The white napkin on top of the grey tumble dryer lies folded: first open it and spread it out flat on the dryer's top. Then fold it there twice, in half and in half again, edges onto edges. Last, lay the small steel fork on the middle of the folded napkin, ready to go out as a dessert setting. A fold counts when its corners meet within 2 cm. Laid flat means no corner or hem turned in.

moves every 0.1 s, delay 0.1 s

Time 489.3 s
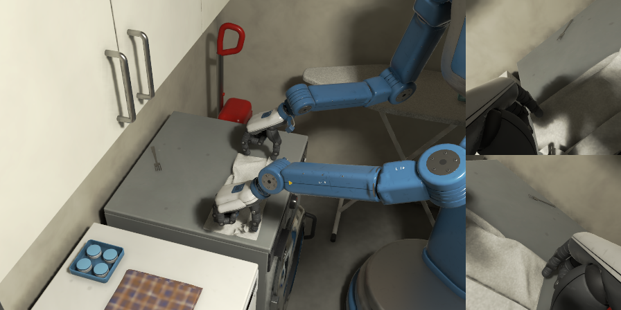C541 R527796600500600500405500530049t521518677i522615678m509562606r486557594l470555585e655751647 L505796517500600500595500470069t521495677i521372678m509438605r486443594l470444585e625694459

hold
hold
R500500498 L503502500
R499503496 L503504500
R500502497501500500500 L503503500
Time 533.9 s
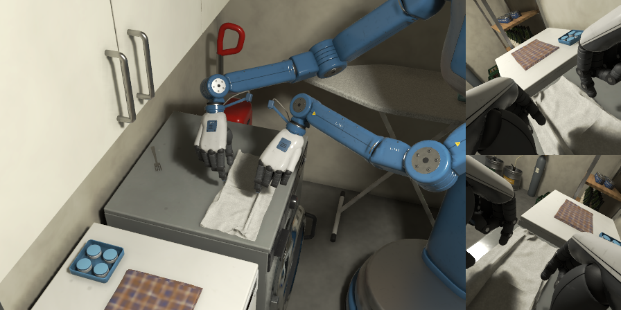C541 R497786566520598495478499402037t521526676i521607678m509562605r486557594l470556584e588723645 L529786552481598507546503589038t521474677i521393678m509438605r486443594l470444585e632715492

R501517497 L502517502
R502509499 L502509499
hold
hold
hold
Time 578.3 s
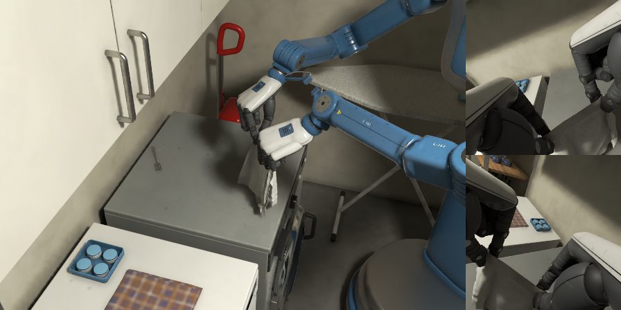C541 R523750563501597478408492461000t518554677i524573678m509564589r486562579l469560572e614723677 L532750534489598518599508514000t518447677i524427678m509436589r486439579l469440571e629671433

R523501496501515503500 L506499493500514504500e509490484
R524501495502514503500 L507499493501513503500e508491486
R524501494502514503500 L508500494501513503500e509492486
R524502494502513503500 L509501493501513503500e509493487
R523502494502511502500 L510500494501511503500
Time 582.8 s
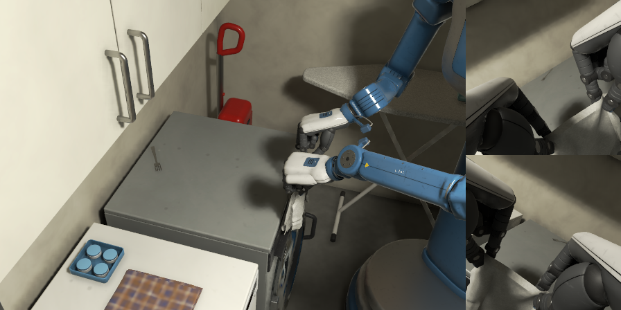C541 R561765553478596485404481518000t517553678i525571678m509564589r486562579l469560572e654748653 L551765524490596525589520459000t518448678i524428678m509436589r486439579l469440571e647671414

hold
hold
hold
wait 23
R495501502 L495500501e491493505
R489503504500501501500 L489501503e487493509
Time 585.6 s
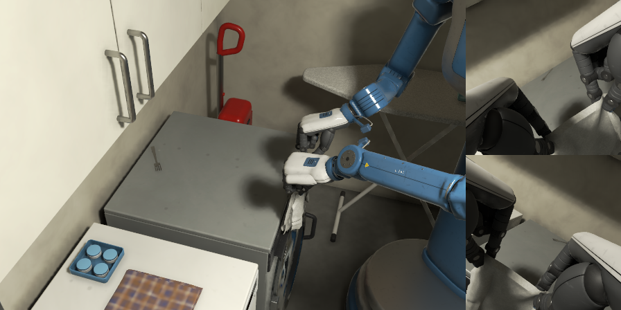C541 R561765553478596485404481518000t517553678i525571678m509564589r486562579l469560572e654748653 L551765524490596525589520459000t518448678i524428678m509436589r486439579l469440571e647671414

R486503506t506519494i502484494 L486502505t505480494i503517494
R485503506t506522493i502481493 L485504505500500500500t505478493i503520493
R484504505t506525492i502479491e487498503 L485505505t505475491i503522491
R484505505t507527491i503476490 L485505505t505472490i503525489
R485507506t506529489i500474488 L485506505t506469489i505527489
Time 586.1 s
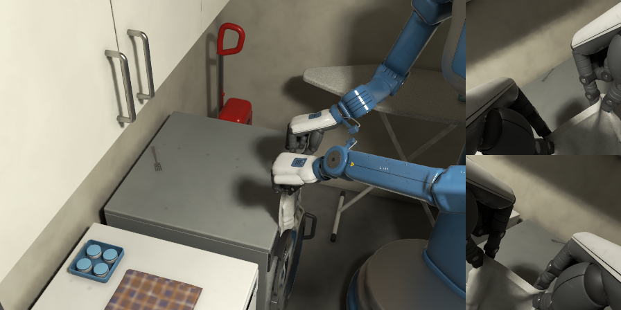C541 R552767556477596486404480519000t518555677i533569678m509564589r486562579l469560572e650748655 L543768527490596525589520459000t518448678i524429678m509436589r486439579l469440571e640670420

R485509506t507529488i496474487 L484508506t506466488i505529487
R485511506i502472487 L484511504
R484512506 L484513503
R484513506 L484513504500500501500
R484514506 L484513503t506467487
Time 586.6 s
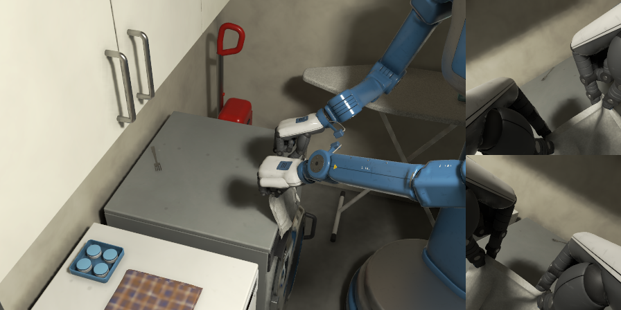C541 R543774559478596486404480518000t510557676i524571678m509564589r486562579l469560572e647747656 L534774530491596525589519459000t518447678i524428678m509436589r486439579l469440571e633671428

R484514506e491497503 L484513503
R485514506e491497503 L485514503
R486515506e493498501 L485515503
R486516506e494499500 L485515503
R486515506e493499500 L485514503
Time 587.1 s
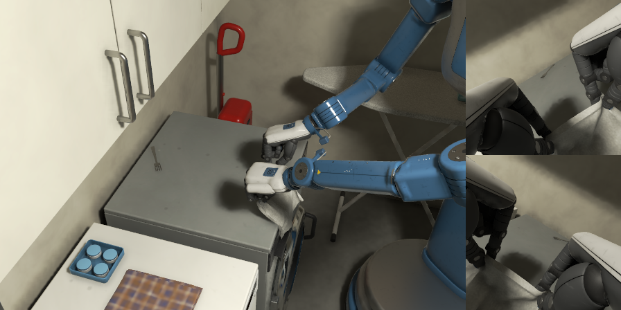C541 R534783562478596486404480518000t510557676i524571678m509564589r486562579l469560572e643745658 L525783533491596525589519459000t518447678i524428678m509436589r486439579l469440571e627673438

R486514506 L485513502
R485512506 L485512503
R485510506 L484509503
R485508506 L484507503
R485507506 L484506503
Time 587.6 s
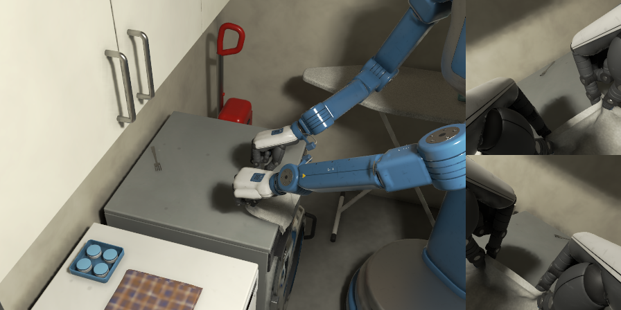C541 R526789564478596486404480518000t510557676i524571678m509564589r486562579l469560572e640745658 L517790536491596526589519459000t518447678i524428678m509436589r486439579l469440571e620674451

R485506506 L485505503
R486505506 L486504502
R487504505 L486503502
R489503505 L488502502
R494501504 L493499500
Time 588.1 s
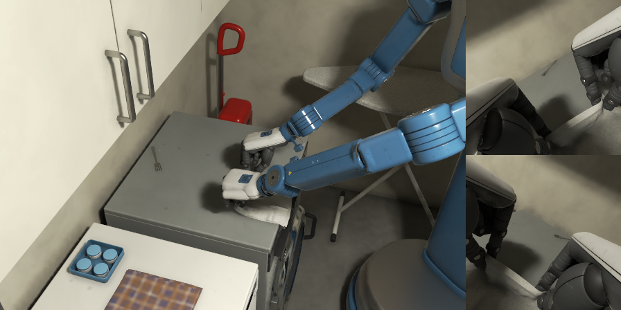C541 R516794567478596485404480519000t510557676i524571678m509564589r486562579l469560572e636744657 L507794539491596526589520459000t518447678i524428678m509436589r486439579l469440571e613671467

R499499502
hold
L503499497
hold
hold
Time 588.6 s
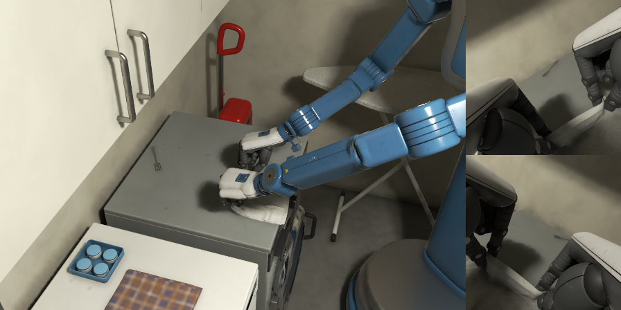C541 R515794568477596485404480519000t510557676i524571678m509564589r486562579l469560572e635744657 L505794539490596525589520459000t518447678i524428678m509436589r486439579l469440571e611670470

R501499501 Le500502503
Re494502501
Re493505502 Le499502500
Re493509502 L503497497e498501499
R502498500e494512501 Le497501498
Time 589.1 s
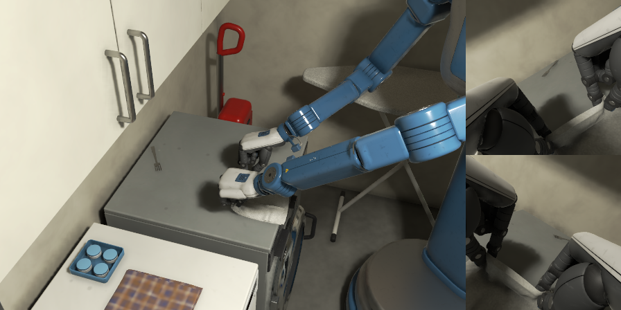C541 R515794568477596485404480519000t510557676i524571678m509564589r486562579l469560572e634745658 L505794540490596525589520459000t518447678i524428678m509436589r486439579l469440571e612671469

Re493514501 Le497501498
Re492516501 Le496501499
R501498501e492517501 Le496501499
R501498501e492517501 Le496501500
Re491517500 Le496500501
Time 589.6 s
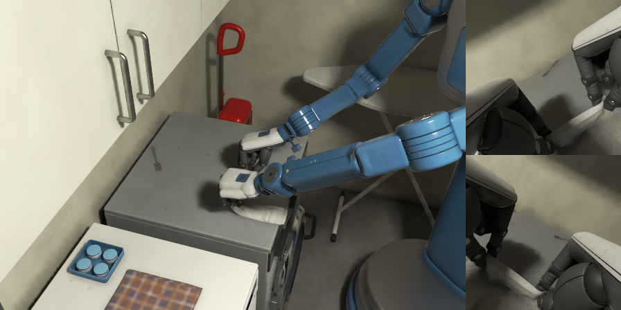C541 R515794568477596485404480519000t510557676i524571678m509564589r486562579l469560572e632753659 L505794539490596525589520459000t518447678i524428678m509436589r486439579l469440571e612674464

Re491517500 L503499497e496500502
Re492515500 Le496499503
Re493512499 Le496499505
R502499500e494509499 L502499498e496499506
Re495506499
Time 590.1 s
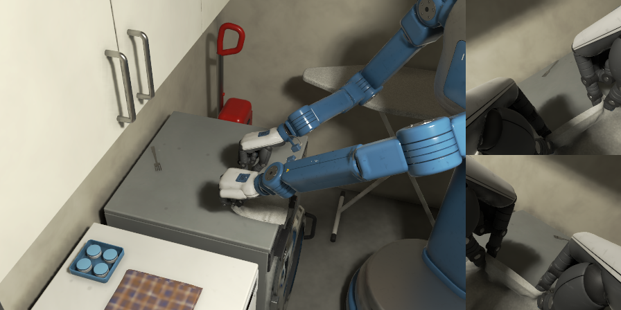C541 R515794568477596485404480519000t510557676i524571678m509564589r486562579l469560572e629761659 L505794539490596525589520459000t518447678i524428678m509436589r486439579l469441571e611675461

hold
hold
hold
hold
R501500501
R497501502500500499500 L498501499
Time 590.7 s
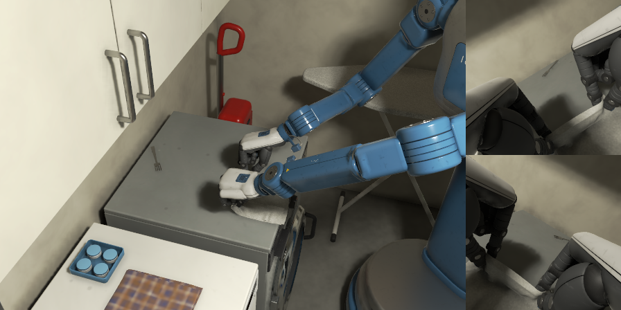C541 R515794568477596485404480519000t510557676i524571678m509564589r486562579l469560572e628763660 L506794539490596525589520459000t518447678i524428678m509436589r486439579l469440571e611675461

R493502504500499499500 L495502500
R490502505500499499500 L492502502499500499500
R489502505500500498500 L490501502
R488501505500500498500 L488500503499500499500
R488501505 L488500502499500498500e491501537
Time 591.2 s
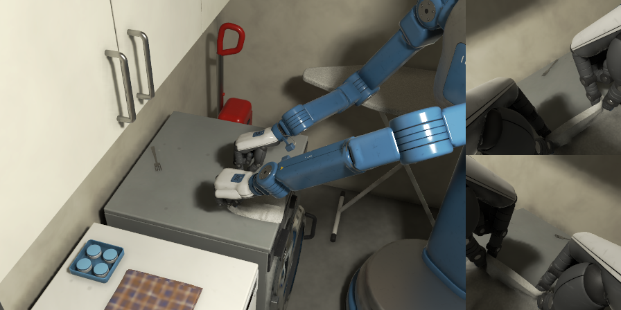C541 R511795569479597485403482518000t510557676i524571678m509564589r486562579l469560572e626762659 L502795541491596525589519459000t518447678i524428678m509436589r486439579l469440571e608673470

R489501505499500499500 L488499502e494506531
R489501505 L490500502498500499500e497513522
R489500504500500499500 L490500502498500499500e499518518
R489500504500499498500 L489501501498500499500e500522518
R490500504 L491501501499500499500e501521517
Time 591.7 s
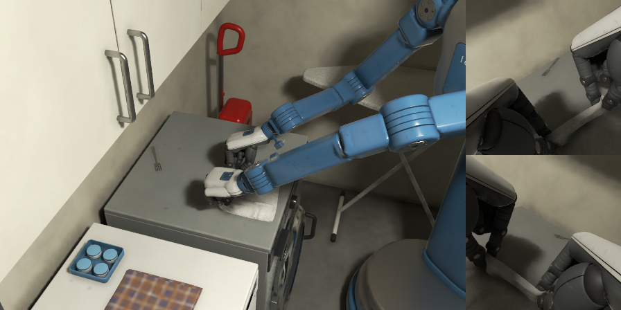C541 R504796572482597484403485518000t510557676i524571678m509564589r486562579l469560572e621760659 L495796543494597524589516458000t518447678i524428678m509436589r486439579l469440571e606675482

R491501504499500499500 L492500501499499499500e501520516
R495499503 L495499500e501516513
Le500511509
hold
hold
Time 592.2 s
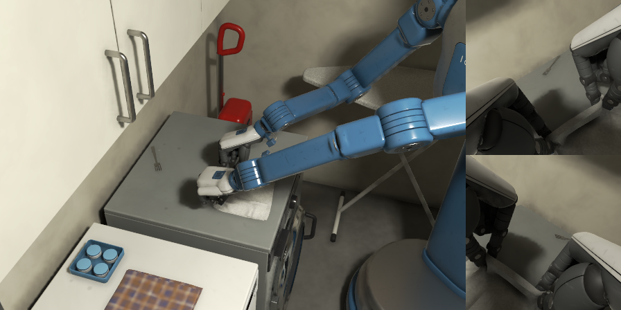C541 R500797573484597483402487518000t510557676i524571678m509564589r486562579l469560572e618759659 L490797544497597523590513458000t518447678i524428678m509436589r486439579l469440571e606681487

R500499501501500501500 Ll500500501
Rt513522492i504478490m500500502r500499502l501499502 L501498497t506474490i504523490m500501502r500501502l501501502
R499499502t512503498i501499498m500499508r500497505l502497504 L500498497t505493496i500499499m500501508r500501505l502504504
R499498502t511485501i498518501m500498512r500495509l501498505 L500498498500500501500t504511499i498483500m500502511r500501508l501503510e502513502
R499498502501500501500t510481502i496523501m499500509r500498507l501498510 L500498499t503516500i497478501m500500509r500503511l501502510e503514501
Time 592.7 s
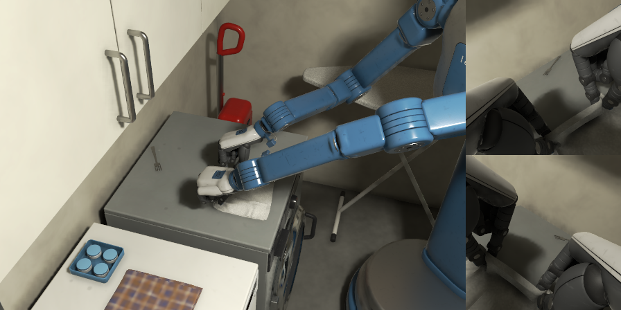C541 R499797573483597483403486518000t511557675i524571678m509564591r486561581l469559573e618759659 L490797544496597523590513458000t518447677i524427678m509437591r486440580l469441573e606681487

R499498500t505481501i497523500m499500508 L500499499t501517501i498480500m500500504
R499498500t501492500i499510499m500500503r500500503 L500499501t500507500i499491499m499500503r500502505
R499498500500501501500t500499500i500502500m500500502r500500503l500500502 L500498501501500501500i500498499m499500503l500500501
R499498501m500500501r500500503 L500497500l500500501
R499497500500500501500t500503500i500501500r500500503 L500497500m500500502e503514504
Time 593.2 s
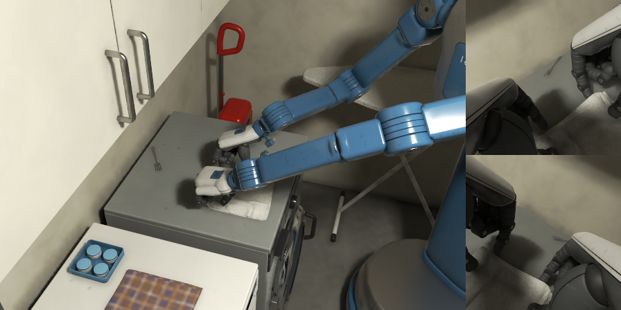C541 R498797574483597484403485518022t522536676i522596678m509562604r486557590l470556584e618759659 L488796544495597523590514458020t522463676i522405678m509438603r486443593l470445584e606683487

R498497500t500507499i500496499m500500499r500499500l501500498 L500497501500500501500
R498498500m500500495r500500496l501500496 L500499500
R499498501500500501500 L500498500m500500501
R499497501i500499500m500500495r500501496l500500496 L500497501500500501500
R499497501501500501500i500501500l500501498 L500497501
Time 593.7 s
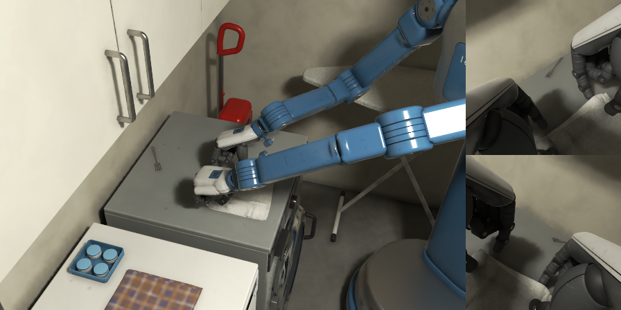C541 R496796574482597484403485518013t522543676i522593677m509562601r486557590l470556582e617759659 L487796545494597523590515458020t522463676i522404678m509438605r486443593l470445585e607685487

Rt500499500m500500499r500501499 L501498500e503514505
R500498500i499502500m500500501r500500501l501500501 L501498499
Rt499494501i499502501m500500507r500499506l501499506
R501498499m500498506r500499506l501498504 L502497501501500501500
Rm500499504r500500503l500500503 L503498501
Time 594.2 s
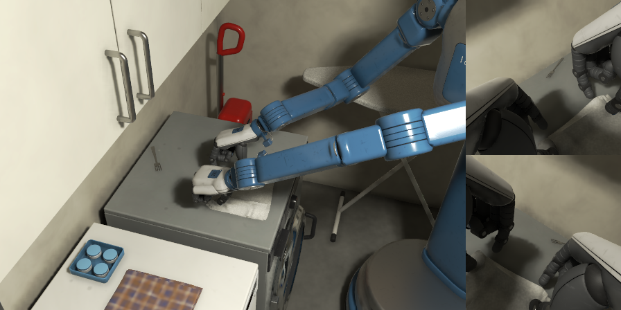C541 R495796575481597485403483518015t522542676i522595678m509562601r486557590l470556581e617759659 L486796545494597523589516458020t522463676i522404678m509438605r486443593l470445585e607687487

Rm499501502r500500501l500500501
R501497500 L503496499500499500500
R501487500m500501501 L504487498499499500500
R500475501501499499500e486491502 L506476497498499500500e496476493
R497467503502498498500e479486504 L512467494497498500500e496461486
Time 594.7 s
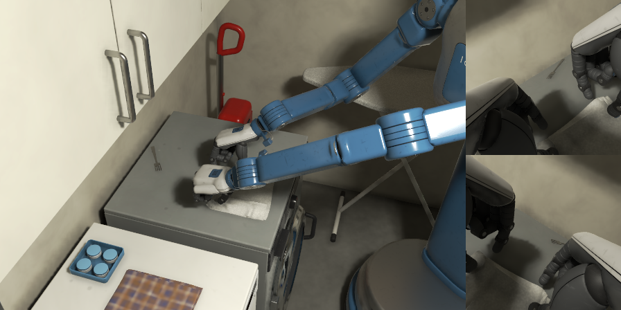C541 R495795575481597485403483518019t521538677i521596678m509562605r486557594l470555585e616759659 L486795545493597524590517459020t522463676i522404678m509438605r486443593l470445585e607684485

R493467506503496497500 L520466490497497499500e497450486
R489472510504495496500e484490502 L529470485497496498500e499442491
R486478513504494496500e476483506 L535477481497495498500
R491487509502496497500 L528485485498497498500
L516493491499499498500
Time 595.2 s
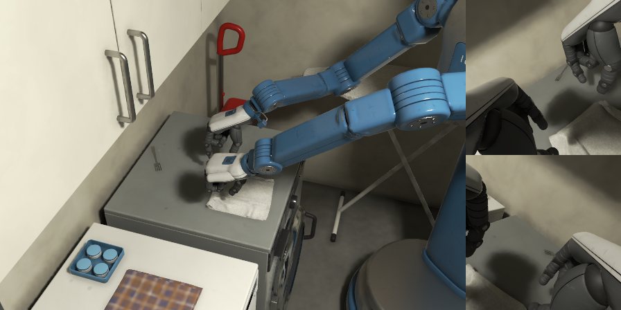C541 R491781579486598489401487511019t521538677i521595678m509562605r486557594l470555585e606751662 L496780540491598519592515464020t522463676i522404678m509438605r486443593l470445585e606652477

L509497495499500497500
R501499499 L507497495499499498500
L508496496e500498501
L509496496499499499500e501500496
L509495496
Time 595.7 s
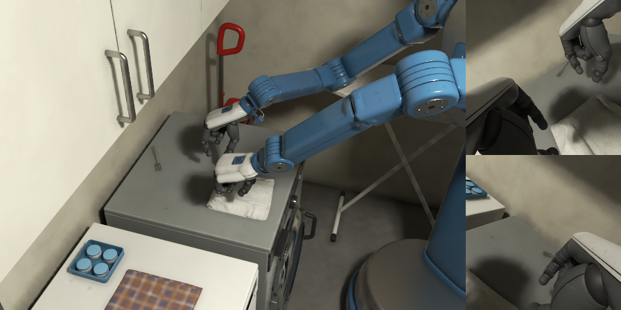C541 R489779580488599490401489509019t521538677i521595678m509562605r486557594l470555585e604749664 L503777535492598517594513467020t522463676i522404678m509438605r486443593l470445585e607645476

R501499499 L510496495499499499500
R501499499 L510496494
L509497495499499500500
L509497495
L509496496499499499500
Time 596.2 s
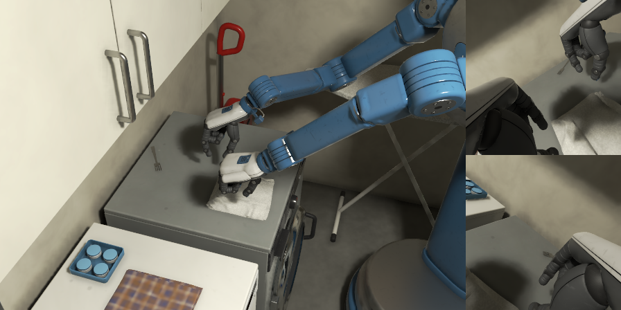C541 R489779580488599490401489509019t521538677i521595678m509562605r486557594l470555585e605749664 L507775532493599515594512469020t522463676i522404678m509438605r486443593l470445585e608642472

L508496496
L509496496e501498499
R494495506502497499500 L521493488498497499500e506493484
R484489514504494497500 L539489479497494498500e513485468
R476487519504492495500 L551488474497493498500e519487455
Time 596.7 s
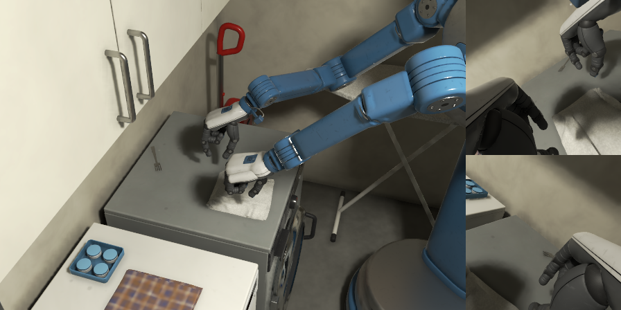C541 R488779581488599491401489507019t521538677i521595678m509562605r486557594l470555585e603748664 L513773529493599512595510471020t522463676i522404678m509438605r486443593l470445585e611638467

R473490521504491495500 L556492475497493497500e522499449
R476493518504492496500 L557498478497493496500e523512448
R483495512502494498500 L556501480497493495500e523519452
R489497508501496499500 L551502483497493495500e523523457
R492499507501498500500 L547501485497494496500e520518467
